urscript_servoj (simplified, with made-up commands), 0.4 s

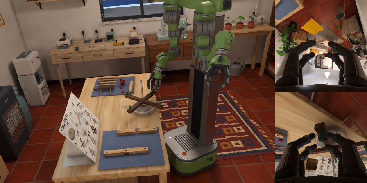R joints -40 -30 20 117 135 102 88, 364 -23 112, 43 5 -90, -16 99 -2, 30, tips 18 -23 147, 18 23 147, -18 19 146, -18 -19 146. L joints 68 -5 76 73 155 125 30, 356 672 462, 54 47 -70, -66 76 0, 37, tips 19 27 146, 18 -26 146, -18 -26 146, -18 26 147. Torso joints 836. Base. Camera 1081 1455 1032, -32 -81 -50, -91 41 -7
right: servoj([-0.7033, -0.5203, 0.3468, 2.0349, 2.3581, 1.7785, 1.5321])
right: rq_move(195)
right: set_thumb([0.018, -0.023, 0.147])
right: set_index([0.018, 0.023, 0.147])
right: set_middle([-0.018, 0.019, 0.146])
right: set_ring([-0.018, -0.019, 0.146])
left: servoj([1.1929, -0.0816, 1.3329, 1.2682, 2.7124, 2.1900, 0.5181])
left: rq_move(181)
left: set_thumb([0.019, 0.027, 0.146])
left: set_index([0.018, -0.026, 0.146])
left: set_middle([-0.018, -0.026, 0.146])
left: set_ring([-0.018, 0.026, 0.147])
set_torso([0.836])
set_base([0.000, 0.000, 0.0000])

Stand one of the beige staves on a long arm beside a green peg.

right: servoj([-0.7056, -0.5257, 0.3689, 2.0502, 2.3380, 1.8214, 1.5071])
right: rq_move(193)
right: set_middle([-0.018, 0.023, 0.147])
right: set_ring([-0.018, -0.023, 0.147])
left: set_thumb([0.019, 0.026, 0.146])
left: set_middle([-0.018, -0.025, 0.146])
set_base([0.000, 0.000, -0.0002])
